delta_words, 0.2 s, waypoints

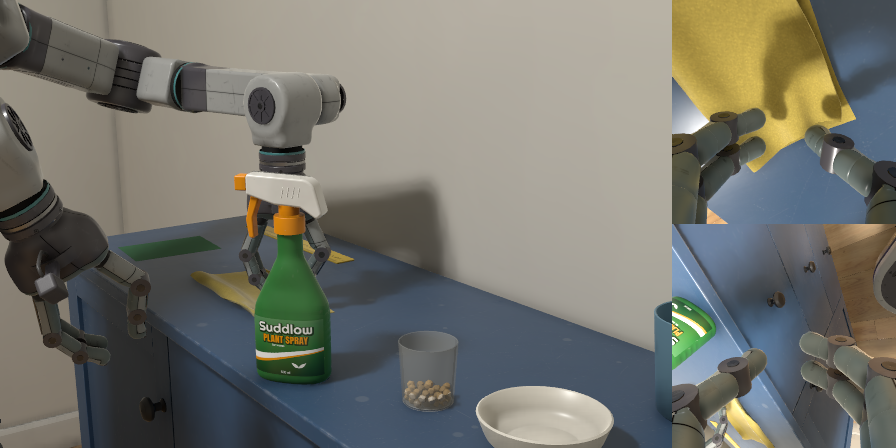R -227 315 864, 35 87 34, -90 42 -15, 24, tips 0 -21 145, 12 20 147, -12 20 146. L -74 350 1152, -1 100 0, 99 1 -13, 28, tips 0 24 145, 12 -21 146, -12 -21 146. Camera 1191, 0 23 97, 100 2 0

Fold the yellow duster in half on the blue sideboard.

R right 0 close 1t500499500i500500500m500501500 L left 1 up 21 tipaway 0 open 27t500515500i500483500m500483500
